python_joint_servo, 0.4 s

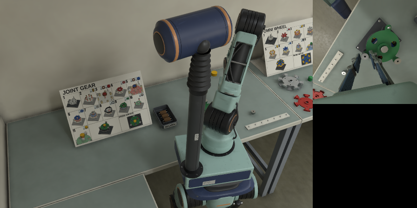R joints 44 23 20 133 -19 26 15, 342 -155 110, 0 -1 -100, 40 91 -1, 33. Torso joints 396. Base. Camera -778 364 1224, 73 -10 -67, -16 -99 -2
arm.servo_j([0.774, 0.405, 0.353, 2.320, -0.334, 0.454, 0.270])
arm.gripper.move(0.033)
torso.move(0.396)
base.move(0.000, 0.000, 0.000)

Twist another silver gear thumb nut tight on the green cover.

arm.servo_j([0.976, 0.446, 0.574, 2.317, -0.522, 0.492, -0.485])
